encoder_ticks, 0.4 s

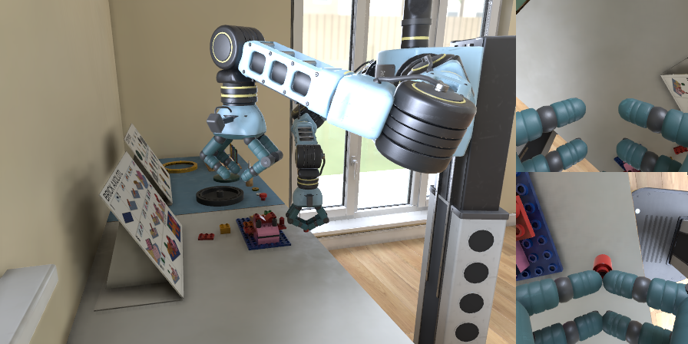R joints 59 34 -102 120 -127 80 87, 289 -68 48, 0 0 -100, -100 -9 0, 0, tips 19 -8 109, 19 9 108, -19 7 108, -19 -6 108. L joints 63 71 -46 112 -92 110 18, 423 340 318, 0 1 -100, 94 -34 0, 22, tips 19 19 109, 19 -19 109, -19 -19 109, -19 19 109. Torso joints 711. Base. Camera 337 970 511, 9 -96 -27, -100 -8 -1
2724,2431,889,3411,603,2954,3039,0,19,-8,109,19,9,108,-19,7,108,-19,-6,108,2763,2859,1521,3324,1004,3296,2248,22,19,19,109,19,-19,109,-19,-19,109,-19,19,109,711,0,0,2048

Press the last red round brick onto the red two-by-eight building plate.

2757,2446,960,3422,673,3003,3107,0,19,-5,108,19,6,107,-19,4,107,-19,-4,107,2763,2859,1521,3324,1004,3296,2248,22,19,19,109,19,-19,109,-19,-19,109,-19,19,109,711,0,0,2048
